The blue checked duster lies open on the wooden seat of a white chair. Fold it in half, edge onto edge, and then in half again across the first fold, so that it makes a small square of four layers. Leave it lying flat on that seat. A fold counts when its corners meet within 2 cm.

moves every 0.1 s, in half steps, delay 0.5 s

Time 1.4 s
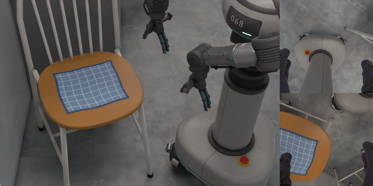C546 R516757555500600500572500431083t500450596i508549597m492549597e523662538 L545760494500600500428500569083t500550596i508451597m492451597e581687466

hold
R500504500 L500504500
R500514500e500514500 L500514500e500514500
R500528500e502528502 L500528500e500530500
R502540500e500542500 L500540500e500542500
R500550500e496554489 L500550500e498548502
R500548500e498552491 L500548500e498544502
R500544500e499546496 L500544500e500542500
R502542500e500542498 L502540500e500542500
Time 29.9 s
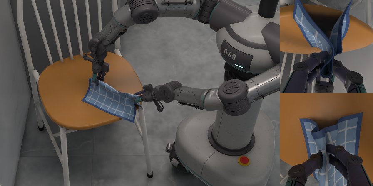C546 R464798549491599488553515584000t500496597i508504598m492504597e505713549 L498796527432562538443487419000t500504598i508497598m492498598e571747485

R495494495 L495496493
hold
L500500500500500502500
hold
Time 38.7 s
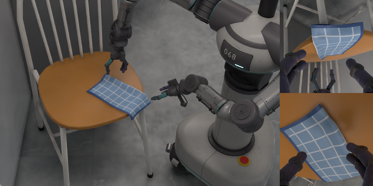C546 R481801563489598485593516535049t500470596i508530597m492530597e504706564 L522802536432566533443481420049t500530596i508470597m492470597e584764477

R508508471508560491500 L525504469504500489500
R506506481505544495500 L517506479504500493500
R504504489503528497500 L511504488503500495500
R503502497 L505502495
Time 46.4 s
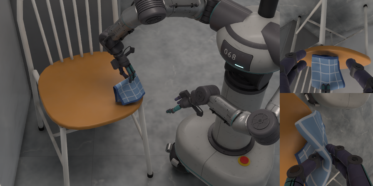C546 R494791545539588473571453448000t500494597i508504598m492505598e510710541 L533800521445574538442499419049t500530596i508470597m492470597e591756463

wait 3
R497504503
R490510508
R481520514
R471528520
R466532523
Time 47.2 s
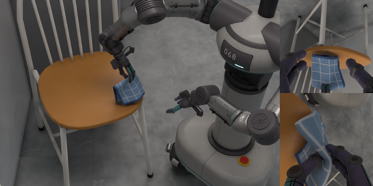C546 R494791545539588473571453448000t500494597i508504598m492505598e510710541 L533800521445574538442499419049t500530596i508470597m492470597e591756463

R466534525
R466536523
R464538523
R464536525
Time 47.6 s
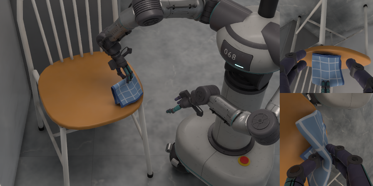C546 R489796549539588473571453448000t500494597i508504598m492505598e507715543 L533800521445574538442499419049t500530596i508470597m492470597e591756463

R466536525
R466534525
R466530525
R469522522
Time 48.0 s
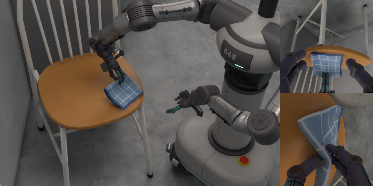C546 R483803553539588473571453448000t500494597i508504598m492505598e502726549 L533800521445574538442499419049t500530596i508470597m492470597e591756463

R474516517
R481510512
R490504508
hold
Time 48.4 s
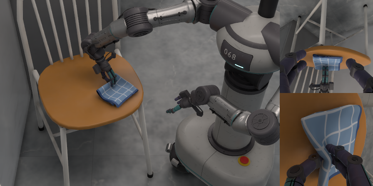C546 R475810559539588473571453448000t500494597i508504598m492505598e501738557 L533800521445574538442499419049t500530596i508470597m492470597e591756463

R498500502
hold
hold
Rt500515493m500488494
